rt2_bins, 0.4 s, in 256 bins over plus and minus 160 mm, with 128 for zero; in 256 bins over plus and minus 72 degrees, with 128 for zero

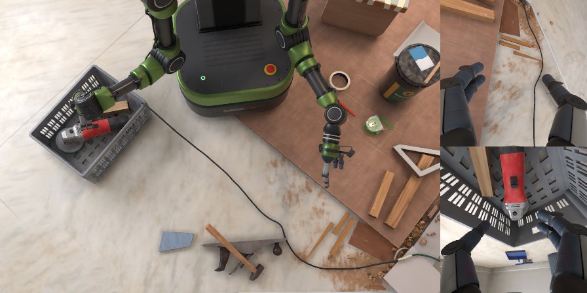R 243 -644 217, 6 -35 -93, 97 24 -3, 79, tips 0 -49 145, 12 48 147, -12 48 146. L 585 301 217, 64 16 -75, 65 -64 41, 98, tips 0 58 146, 12 -57 147, -12 -57 147. Camera 835 -166 1648, -27 4 -96, 11 99 1

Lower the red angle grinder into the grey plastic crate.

0 128 128 161 128 128 128 94 128 128 128 128 128 128 128 128 128 128 128 128 128 128 128 57 128 128 128 128 128 128 128 128 128
